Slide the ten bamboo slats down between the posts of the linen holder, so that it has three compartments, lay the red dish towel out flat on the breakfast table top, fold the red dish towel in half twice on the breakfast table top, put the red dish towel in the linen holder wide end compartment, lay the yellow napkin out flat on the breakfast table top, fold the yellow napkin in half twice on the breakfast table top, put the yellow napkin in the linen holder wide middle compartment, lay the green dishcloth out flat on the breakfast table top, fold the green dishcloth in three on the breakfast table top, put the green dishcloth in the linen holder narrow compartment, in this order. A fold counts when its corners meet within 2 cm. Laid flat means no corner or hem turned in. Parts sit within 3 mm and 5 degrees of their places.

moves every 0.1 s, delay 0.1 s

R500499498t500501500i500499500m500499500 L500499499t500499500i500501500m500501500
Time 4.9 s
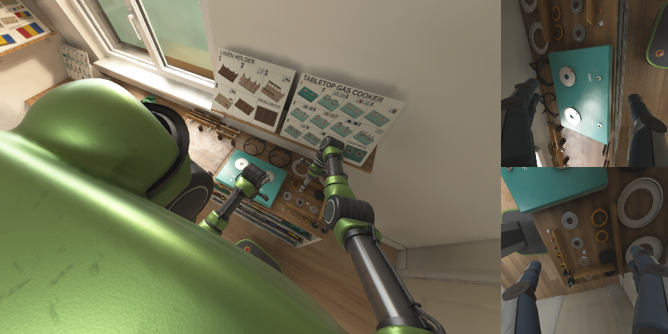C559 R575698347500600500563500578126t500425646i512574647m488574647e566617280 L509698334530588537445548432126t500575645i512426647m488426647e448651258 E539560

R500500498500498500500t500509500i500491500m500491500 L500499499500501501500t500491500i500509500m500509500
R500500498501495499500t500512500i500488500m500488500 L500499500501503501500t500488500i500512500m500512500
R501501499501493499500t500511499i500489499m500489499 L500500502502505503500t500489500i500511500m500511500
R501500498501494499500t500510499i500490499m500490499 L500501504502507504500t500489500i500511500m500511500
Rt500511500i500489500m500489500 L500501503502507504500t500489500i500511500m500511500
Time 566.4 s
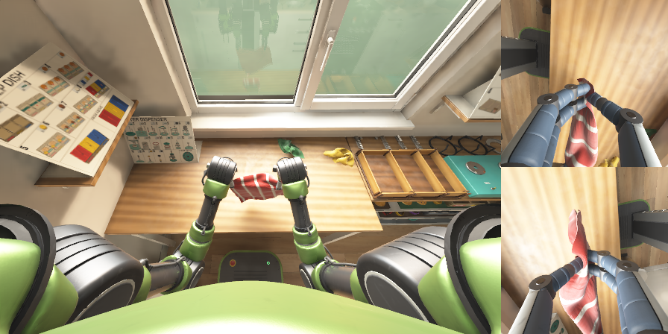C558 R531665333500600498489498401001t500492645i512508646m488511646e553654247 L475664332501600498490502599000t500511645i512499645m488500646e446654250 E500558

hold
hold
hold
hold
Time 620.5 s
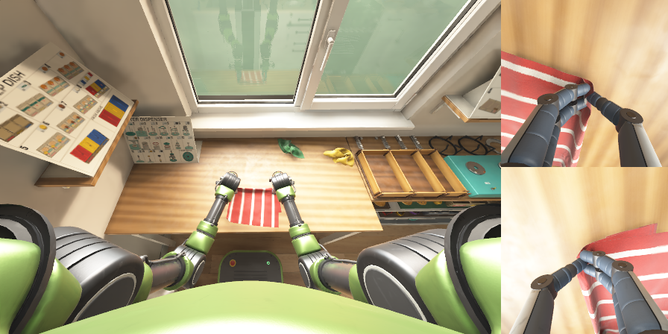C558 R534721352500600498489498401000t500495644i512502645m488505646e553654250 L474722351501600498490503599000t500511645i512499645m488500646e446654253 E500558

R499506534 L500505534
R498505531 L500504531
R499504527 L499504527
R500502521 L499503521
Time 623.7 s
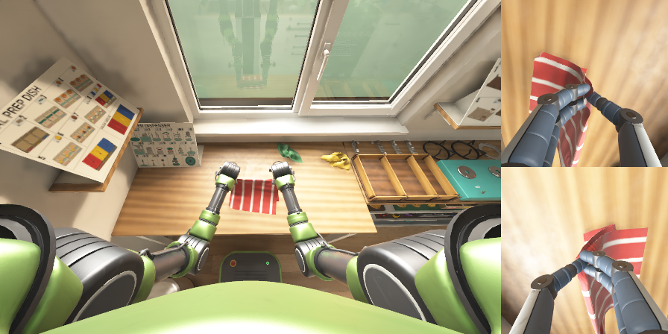C558 R534712361500600499489499401000t500495644i512502645m488505646e551653259 L474713360501600498490502599000t500511645i512499645m488500646e449653261 E500558

R502462469 L498464471
R501464467 L499466468
R500467465 L499467465
R499469464 L498467463
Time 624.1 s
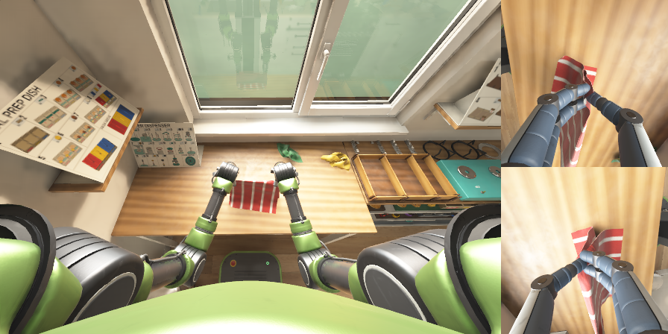C558 R535701351500600499489499401000t500495644i512502645m488505646e552654251 L474701351501600498490502599000t500511645i512499645m488500646e446654253 E500558

R498471464 L498468463
R499472465 L499469463
R499472465 L499471464
R500472465 L500471465
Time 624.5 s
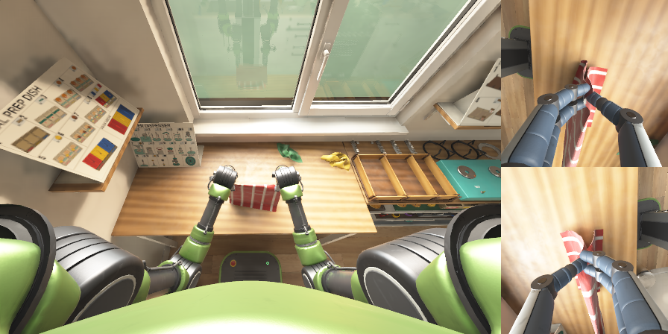C558 R534691341500600499489499401000t500495644i512502645m488505646e555654242 L474691340501600499490502599000t500511645i512499645m488500646e443654245 E500558

R499471464 L501471466
R499471464 L501471465
R499469464 L501470465
R499469465 L501470465
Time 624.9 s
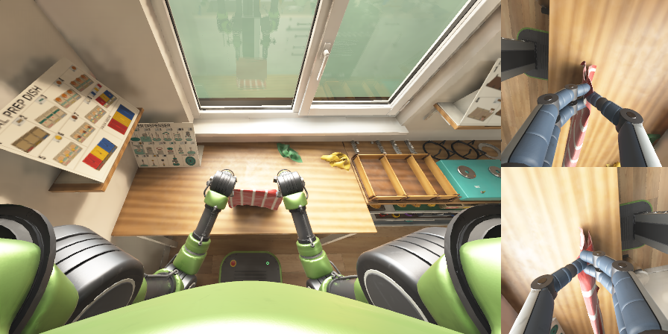C558 R534683331500600499489499401000t500495644i512502645m488505646e557654235 L474683331501600498490502599000t500511645i512499645m488500646e440654239 E500558

R500472470 L500473470
R500479476 L499479477
R500486485 L499487485
hold
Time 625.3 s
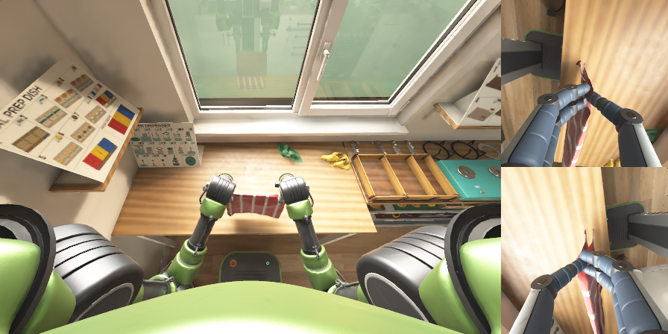C558 R534673320500600499489499401000t500495644i512502645m488505646e560653230 L474674320501600499490502599000t500511645i512499645m488500646e438654235 E500558

L500497497
hold
hold
hold
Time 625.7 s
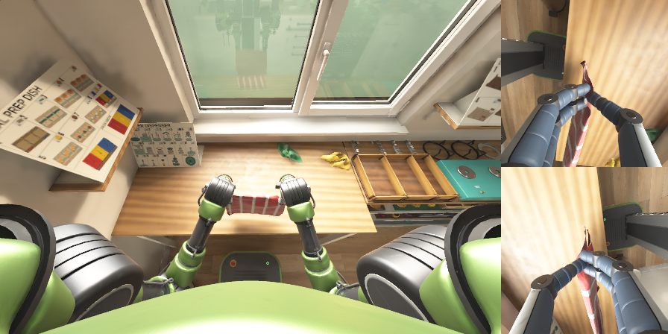C558 R534672318500600499489499401000t500495644i512502645m488505646e560653229 L474672318501600498490502599000t500511645i512499645m488500646e437654234 E500558

hold
hold
hold
hold
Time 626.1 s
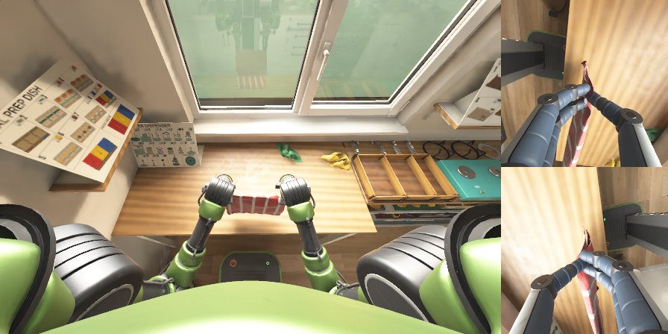C558 R534672319500600499489499401000t500495644i512502645m488505646e560653229 L474672318501600498490502599000t500511645i512499645m488500646e437654234 E500558

hold
hold
hold
hold
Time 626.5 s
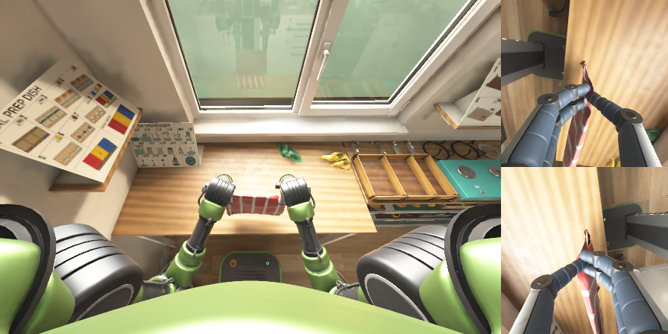C558 R534672319500600499489499401000t500495644i512502645m488505646e560653229 L474672318501600498490502599000t500511645i512499645m488500646e437654234 E500558

hold
hold
hold
hold
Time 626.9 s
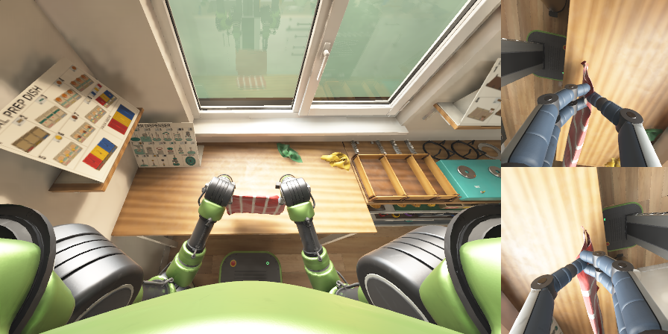C558 R534672319500600499489499401000t500495644i512502645m488505646e560653229 L474672318501600498490502599000t500511645i512499645m488500646e437654234 E500558

hold
hold
hold
hold
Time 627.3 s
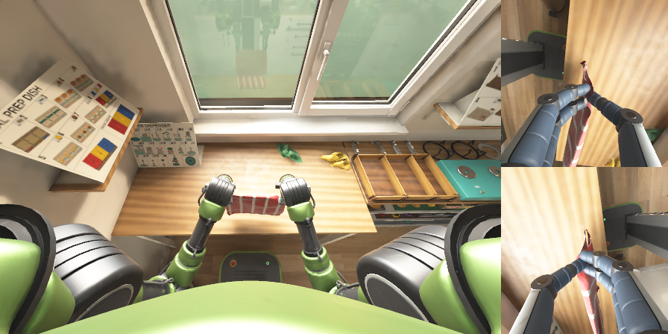C558 R534672319500600499489499401000t500495644i512502645m488505646e560653229 L474672318501600498490502599000t500511645i512499645m488500646e437654234 E500558

R500501495 L499500495
R501502490 L499501491
R500503483 L499502485
R500504478 L499504479
R499506473 L499505473
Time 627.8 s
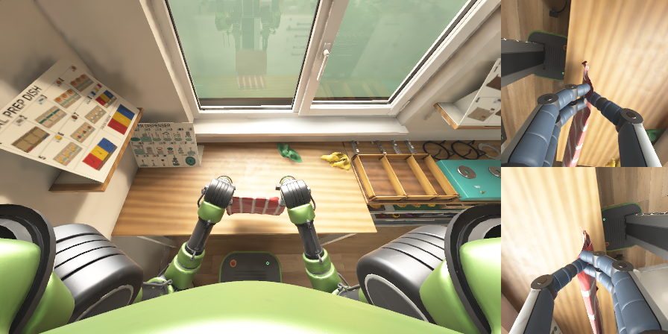C558 R534672316500600499489499401000t500495644i512502645m488505646e561652227 L474672316501600498490502599000t500511645i512499645m488500646e436653232 E500558

R500508469 L499506469
R499508467 L499507466
R499508466 L500508465
R498508465 L500507464
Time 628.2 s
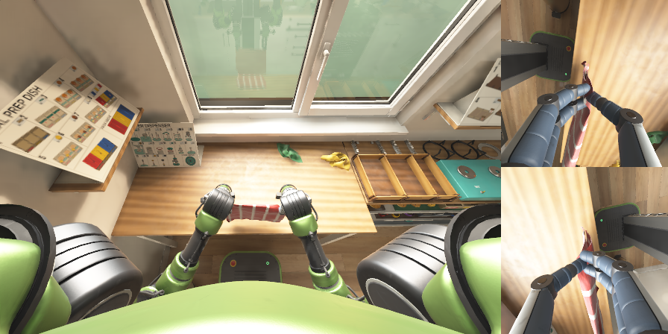C558 R534675308500600499489499401000t500495644i512502645m488505646e567650219 L474674308501600498490502599000t500511645i512499645m488500646e430651226 E500558

R498507465 L501507464
R499508464 L501508465
R500509465 L501510466
R501515469 L500515469
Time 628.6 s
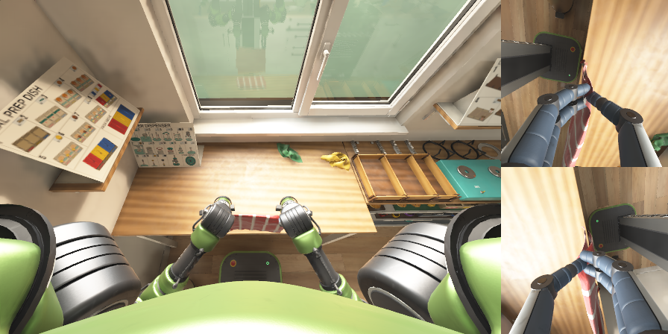C558 R533677297500600499489499401000t500495644i512502645m488505646e577645211 L474677297500600498490502599000t500511645i512499645m488500646e420648220 E500558

R501520475 L500521473
R501526482 L499528480
R501529488 L498532487
R500532492 L497534491
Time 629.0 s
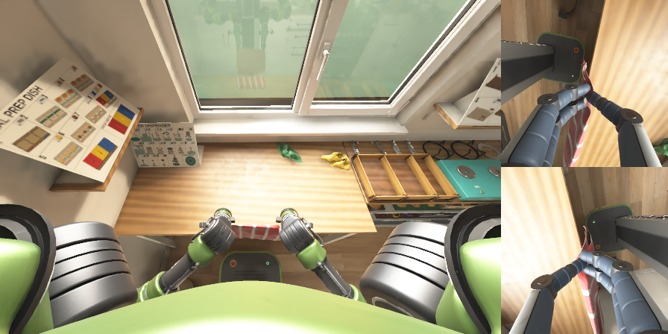C558 R533683289500600499489499401000t500495644i512502645m488505646e588639208 L474682288500600498490502599000t500511645i512499645m488500646e410644219 E500558

R500534494 L498535493
R500536496 L499535496
R500537498 L500535498
R501537499 L500535499
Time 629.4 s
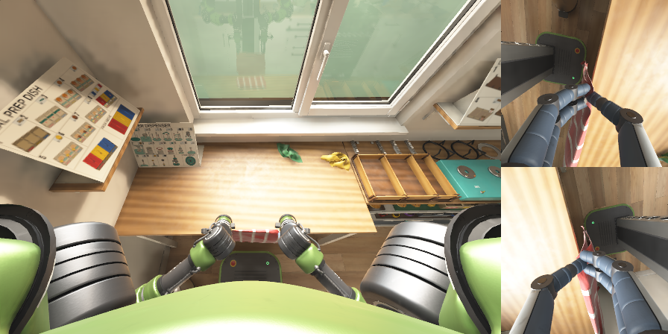C558 R534693286500600499489499401000t500495644i512502645m488505646e591638207 L473694285500600498490502599000t500511645i512499645m488500646e406642218 E500558

R501537501 L500535500
R501537502 L500535501
R500537503 L500535504
R499535506 L500534507
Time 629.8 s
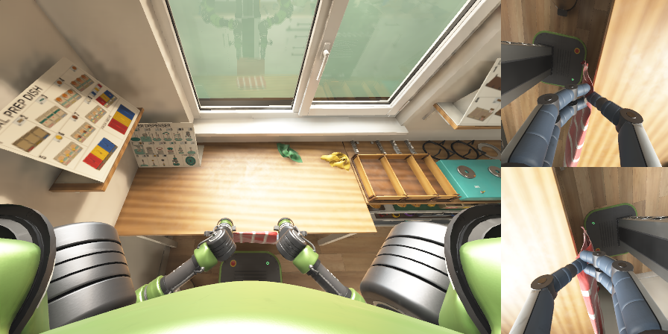C558 R534705286500600499489499401000t500495644i512502645m488505646e590638207 L473705285500600498490502599000t500511645i512499645m488500646e406642218 E500558

R499533509 L500533511
R500530515 L500531515
R500527519 L500528518
R500526522 L499526521
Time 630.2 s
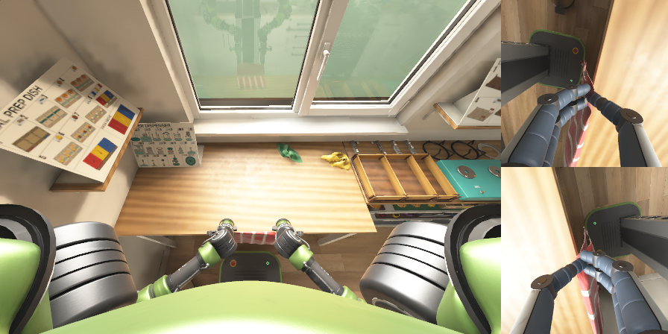C558 R533716289500600498489498401000t500495644i512502645m488505646e586640209 L473715288500600498490502599000t500511645i512499645m488500646e410644218 E500558

R500525524 L499524523
R501523526 L499522525
R501519529 L500519528
R501513531 L500514531
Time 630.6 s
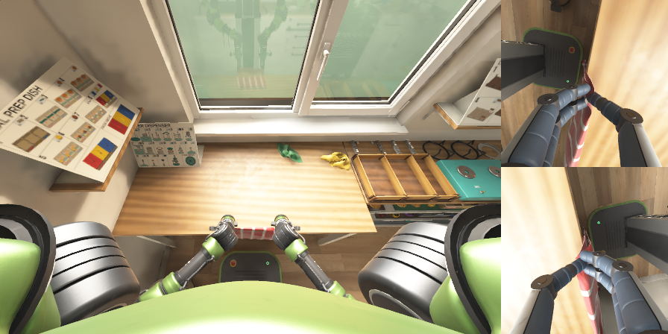C558 R534724296500600498489498401000t500495644i512502645m488505646e577644211 L473724295501600497490503599000t500511645i512499645m488500646e417647218 E500558

R500508533 L500510533
R500506534 L500506535
R501506535500500500500 L501504536
R502505535 L501503536
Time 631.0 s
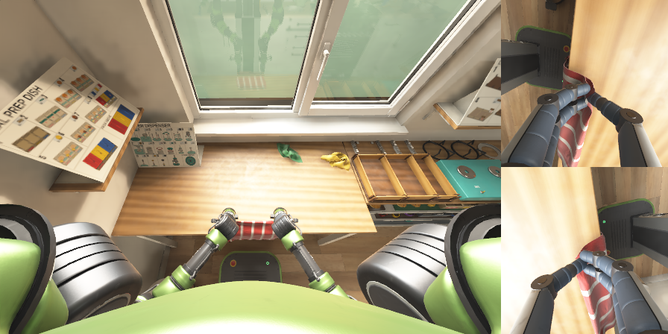C558 R534728306500600498489498401000t500495644i512502645m488505646e569648216 L473728305501600498490502599000t500511645i512499645m488500646e426650221 E500558

R503503536 L500502536
R503501536 L500502536
R503500536 L500502536
R502501536 L500503535
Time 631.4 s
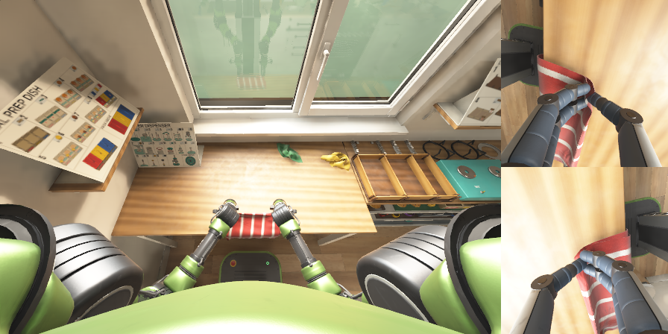C558 R534729317500600498489498401000t500495644i512502645m488505646e563651223 L474729316501600498490502599000t500511645i512499645m488500646e433652228 E500558

R502503536 L500504535
R501504536 L500505535
R501503535 L500505535
R500504534 L500505535
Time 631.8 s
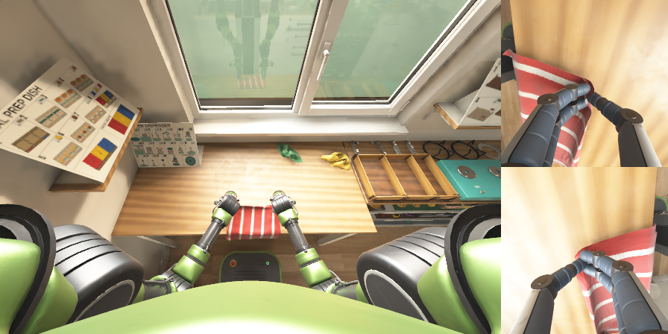C558 R535730329500600498489498401000t500495644i512502645m488505646e558653232 L474730328501600498490503599000t500511645i512499645m488500646e439654236 E500558

R500504533 L500504535
R499505534 L499504534
R499504534 L499504534
R499504535 L499504535
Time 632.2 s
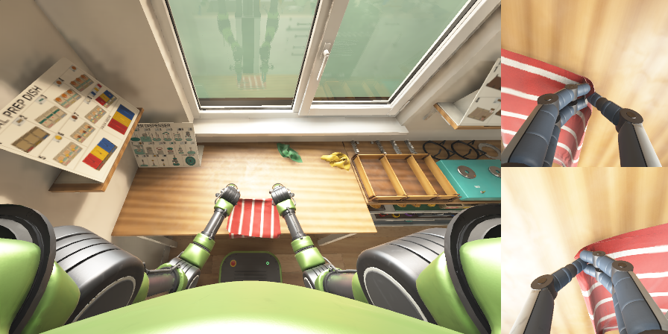C558 R534732340500600498489498401000t500495644i512502645m488505646e555654242 L474732339501600498490503599000t500511645i512499645m488500646e443654245 E500558

R500505534 L499504536
R500506534 L500504535
R500506534 L500504534
R501505535 L500505534
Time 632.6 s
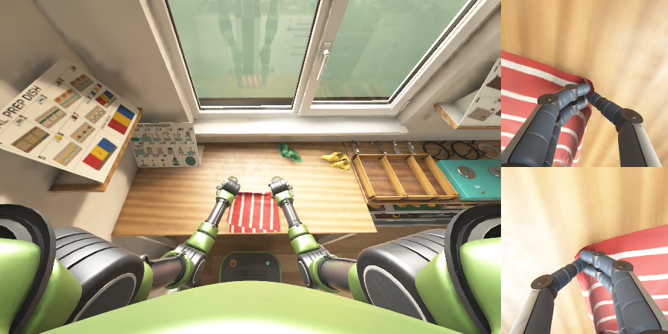C558 R534734351500600498489498401000t500495644i512502645m488505646e552654253 L474733350501600498490503599000t500511645i512499645m488500646e447654255 E500558

R501505534 L500505533
R501504531 L499505531
R501503526 L499504527
R501502520 L499503521
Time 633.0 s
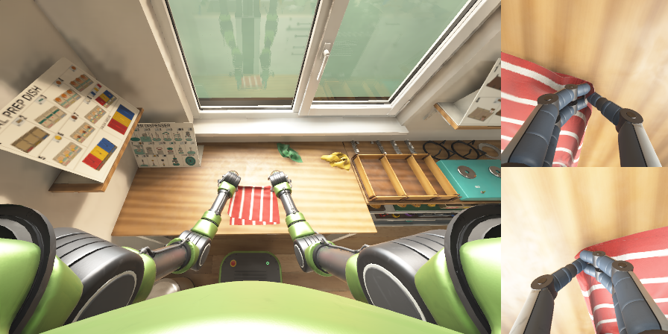C558 R534736361500600498489498401000t500495644i512502645m488505646e550652264 L474735361501600498490503599000t500511645i512499645m488500646e450652266 E500558

R501501515 L500502514
L500500508
hold
hold
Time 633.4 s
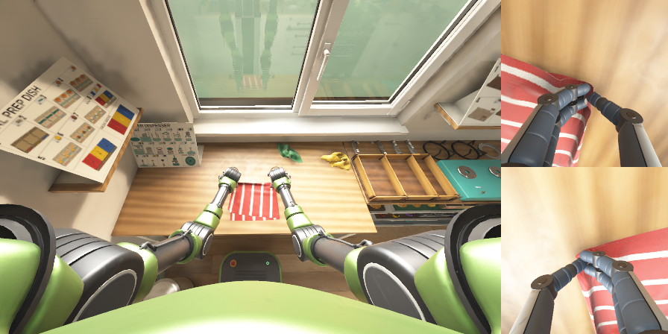C558 R534736367500600498489498401000t500495644i512502645m488505646e549651270 L474736366501600498490502599000t500511645i512499645m488500646e452650272 E500558

hold
hold
R500492500t500522486i500484491m500481490 L499497499t500477486i500516490m500518489
R499484500t500504495i500501497m500498496 L499493499t500493495i500498498m500499497
R498473497t500482501i500516501m500516500 L499488499t500513500i500478501m500482500
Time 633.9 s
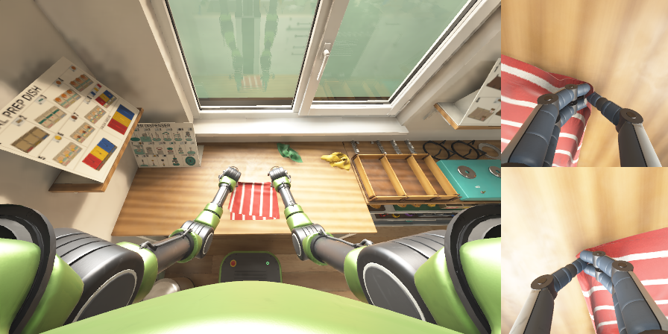C558 R535736368500600498489498401000t500495644i512502645m488505646e549651271 L474736367501600498490502599000t500511645i512499645m488500646e452650273 E500558

R494466492500500501500t500478502i500523501m500522500 L500482499t500521502i500476502m500477501
R488470482499501502500t500474503i500525502m500525501 L501477497t500522502i500473501m500473501
R481479472498501503500t500485501i500516501m500515501 L501474494t500512501i500485500
R477489464498501503500t500494500m500506500 L499476488500500499500t500504500i500493500m500491500
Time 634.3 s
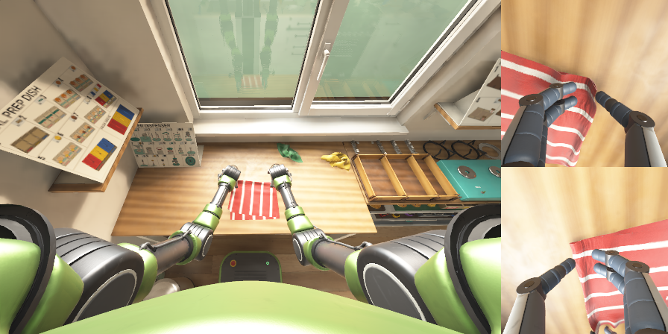C558 R533727366499600498489498401032t500475645i512523646m488524646e549652266 L474732367501600498490502599033t500528645i512477647m488479646e451650271 E500558

R475494460498501504500m500501500 L498480482500500498500
R475497459498502504500 L496486476500500497500
R475498459498502504500 L495491473500500497500
R475498459497502504500 L495493471500500497500
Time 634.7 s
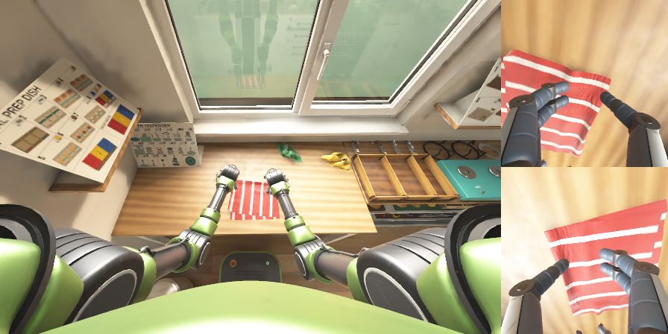C558 R526724354496600496488496401045t500468645i512530647m488530646e550654257 L473725363502600498490502599045t500532645i512469647m488470646e449652264 E500558

R475498460497501504500 L494494472501500497500
R475498460497501504500 L494495471501500496500
R475498460498501504500 L494496470500500496500
R476497460498502504500 L494496469500500496500
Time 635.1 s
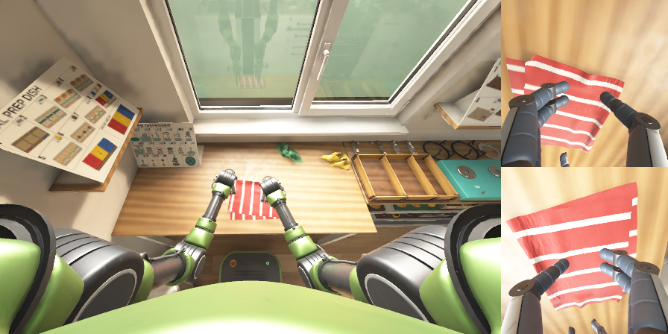C558 R518724342491599494486493401045t500468645i512530647m488530646e552654249 L472723354506600499490502599045t500532645i512469647m488470646e446654255 E500558

R477496460498502504500 L495496469500500497500
R477495459497502504500 L495496468500500497500
R476495458497501505500 L495495468500500497500
R475495458497501505500 L494495467500500496500
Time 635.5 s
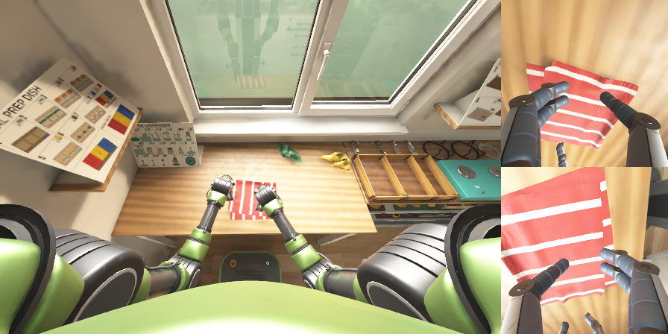C558 R510723330487599492484490402045t500468645i512530647m488530646e556654242 L470722345510600499490502599045t500532645i512469647m488470646e443654245 E500558

R475496458497501505500 L493494468500500496500
R476496458497502504500 L494495469500500496500
R476497458497502504500 L495496471500500497500
R476497459498502504500 L496496474500500497500
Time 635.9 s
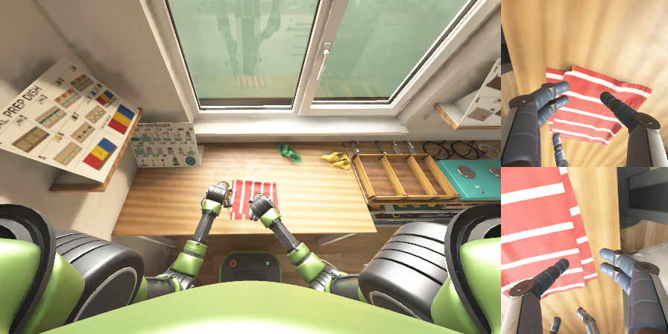C558 R502722317482598490484487402045t500468645i512530647m488530646e561654237 L468720335514599499490502599045t500532645i512469647m488470646e441654235 E500558

R475497460498501504500 L497496477501500497500
R478497465498501504500 L497496481
R483498471 L498497486
R490498482 L499498491500500499500
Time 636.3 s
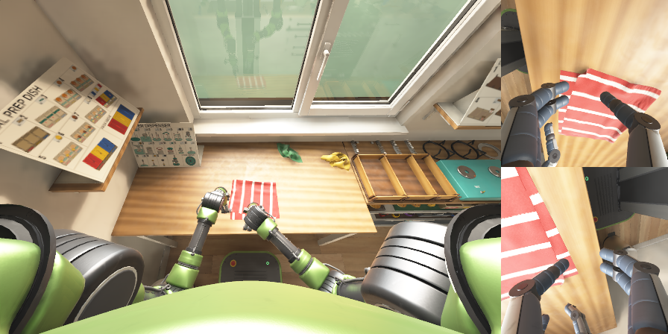C558 R494721304479597488482484403045t500468645i512530647m488530646e565653235 L467719327517599500490502599045t500532645i512469647m488470646e439653227 E500558

R495499490499500501500
L500499498
hold
hold
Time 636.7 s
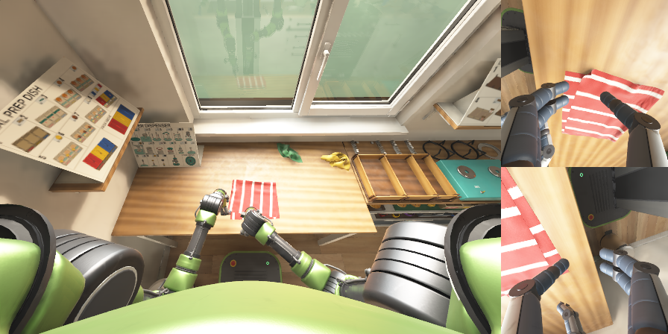C558 R492720300477596487482483403045t500468645i512530647m488530646e567653235 L467719325518598500490502599045t500532645i512469647m488470646e438652225 E500558

R499503499t500496500i500504500m500504500 L500503500
R498506499t500487500i500513500m500513500 L501507500500500501500
R497511499t500480500i500520500m500520500 L502513499500501501500
R497515500t500475500i500525500m500525500 L504517499500501502500
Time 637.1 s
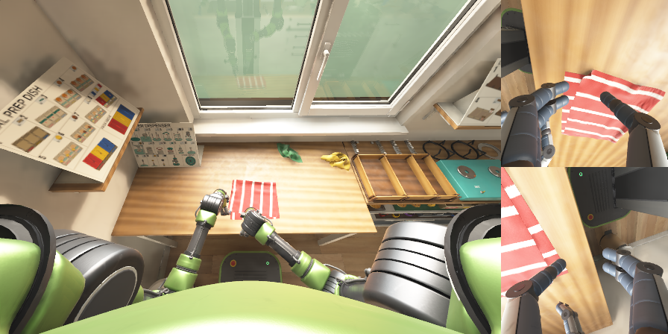C558 R491722300477596487482483403060t500460646i512538647m488538647e567653235 L467720325517599500490502599045t500532645i512469647m488470646e438652225 E500558

R497518500t500479500i500522500m500521500 L505521499
R498519500 L505522499500501502500
R498519500i500506499 L505523498
R499519499 L504524497
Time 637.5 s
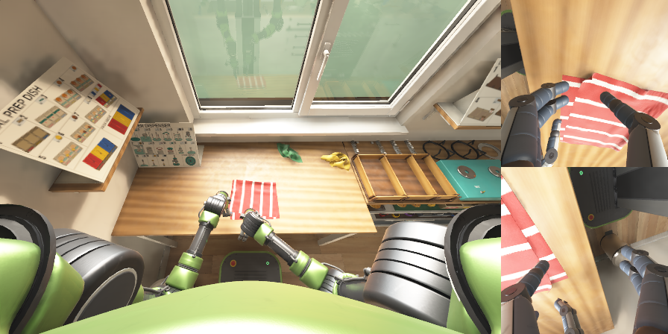C558 R491726300477596487482482403106t500438646i512561647m488561647e566653236 L468726325516599499491502600045t500532645i512469647m488470646e438652227 E500558

R500520499m500501500 L503524498501501501500
R501520499 L502523498
R501517499 L501520498
R501513500 L500515499
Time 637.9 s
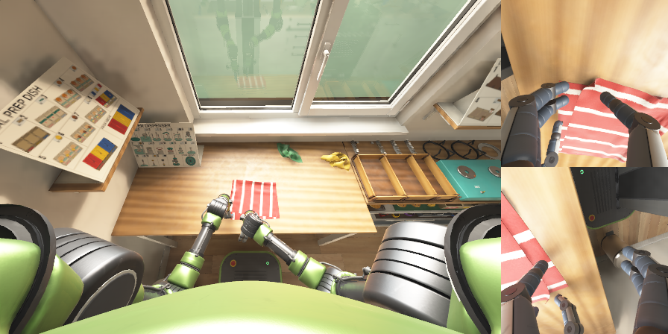C558 R490734300477596487483482403109t500436646i512563647m488563647e564653237 L469734325514599500492501600045t500532645i512469647m488470646e438653229 E500558

L500510499
hold
hold
hold
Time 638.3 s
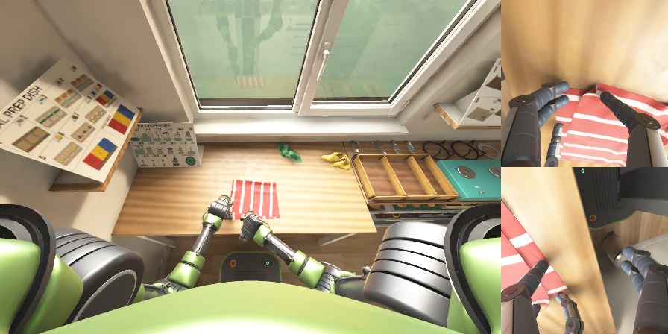C558 R490736300477596487482483403109t500436646i512563647m488563647e564654238 L469738325514599500492501600045t500532645i512469647m488470646e439653230 E500558

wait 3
Rt500499499
hold
hold
Rt500499500 L501499500
hold
hold
L500500500
R500501499t500499500 L500500501t500495500i500505500m500505500
R499502498 L499500502
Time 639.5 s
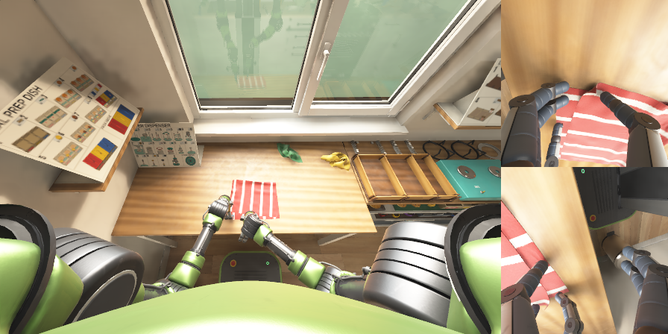C558 R491736300477596487483483403110t500436645i512563647m488563647e564654238 L469738325514599500492501600045t500532645i512469647m488470646e439653230 E500558

L499500504t500495500i500505500m500505500
R499502498 L498500505t500495500i500505500m500505500
L498500506t500495500i500505500m500505500
L498500507t500495500i500505500m500505500
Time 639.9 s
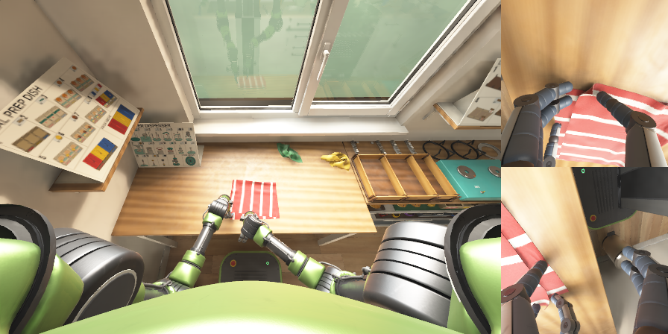C558 R490736300477597488482483403110t500435645i512563647m488563647e564654238 L469738326514599500492501600033t500526645i512475647m488475646e439653231 E500558

L498500507t500495500i500505500m500505500
L498500507t500495500i500505500m500504500
L499500505t500496500i500505500m500505500
Rt500501501 Lt500496500i500505500m500505500
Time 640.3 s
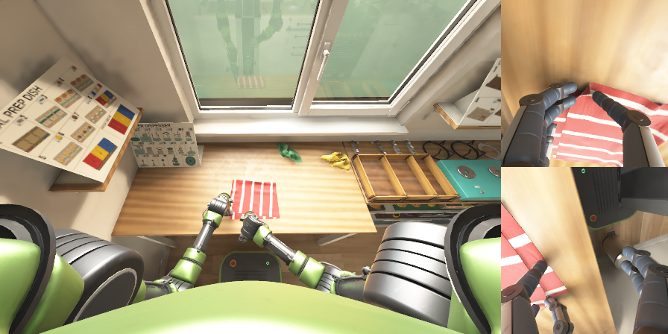C558 R490736300477597488482484403111t500435645i512563647m488563647e564654238 L468738328514599500492501600021t500519645i512481647m488481646e440654233 E500558

Lt500496500i500505500m500505500
Lt500496500i500505500m500505500
Lt500496500i500505500m500505500
Lt500496500i500505500m500505500
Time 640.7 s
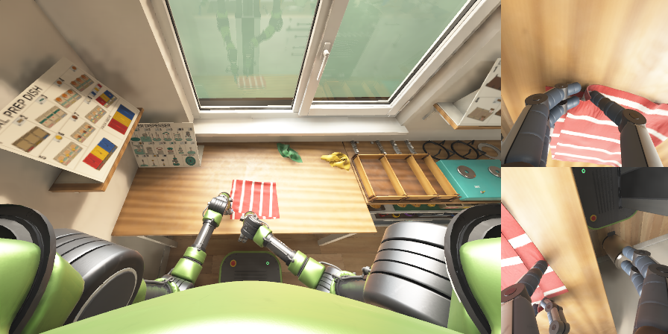C558 R490736300477597488482484403110t500435646i512563647m488563647e564654238 L468738329514599500492501600011t500515645i512487647m488486647e440654233 E500558

Lt500496500i500505500m500505500
Rt500501500 Lt500495500i500505500m500506500
Lt500495500i500505500m500506500
Rt500502500 Lt500495500i500505500m500506500
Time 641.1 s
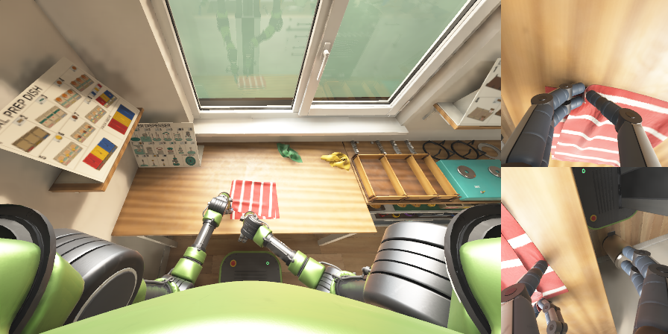C558 R490736300477597488482484403110t500435646i512563647m488563647e564654238 L468738329514599500492501600001t500510645i512493647m488492647e440654233 E500558

Lt500496499i500507499m500507499
Lt500493497i500506497m500507497
Rt500502501 L500499499t500480490i500516492m500516492
L500496498t500470482i500523487m500523487
L501493496t500468479i500527485m500526485
